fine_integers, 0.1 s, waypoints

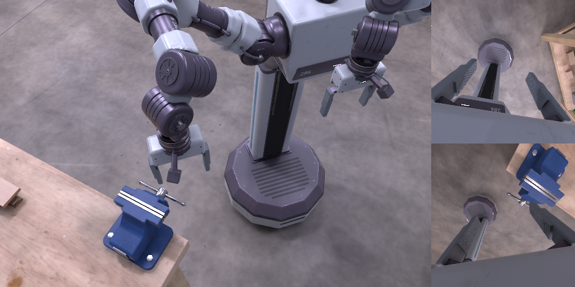R 372 -493 1123, 0 0 -100, 0 -100 0, 104. L 307 -38 1117, 0 0 -100, 0 -100 0, 104. Camera 757 -499 1803, -54 12 -84, 28 96 -4
37229,-49264,112287,-31409,-1,27,10399,30684,-3813,111681,-31403,-10,26,10400

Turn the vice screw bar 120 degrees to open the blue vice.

37241,-49273,112236,-31411,5,8,10400,30735,-3862,113627,-31404,-8,11,10400
